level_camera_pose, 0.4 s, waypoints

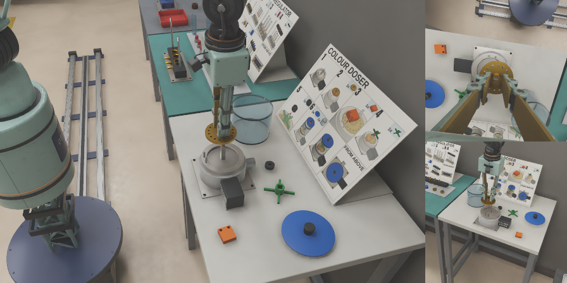R 28 604 723, 0 100 1, -26 -1 97, 27. Base. Camera 786, 1 68 73, 100 -1 0
R507651431500600501474499597027 B500500500

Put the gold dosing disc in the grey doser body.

R509654426500600500475500597000
